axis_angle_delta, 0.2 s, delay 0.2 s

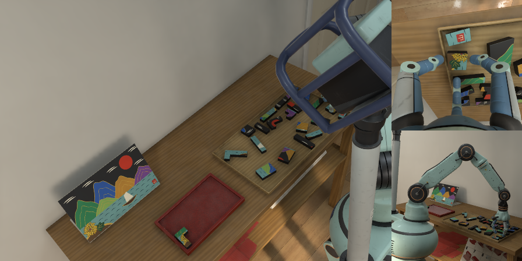R 343 -376 43, 0 0 -100, 59 81 0, 58, tips 0 -37 146, 32 19 147, -32 19 147. Base. Camera -226 748 1221, 56 -40 -73, -69 -71 -13

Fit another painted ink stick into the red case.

position: 0.1 0.0 -1.1; rotation: 0.00 0.00 -1.00 0.5; gripper: 5.8; thumb: 0.0 0.0 0.0; index: 0.0 0.0 0.0; middle: 0.0 0.0 0.0
base: 0.0 0.0 0.0
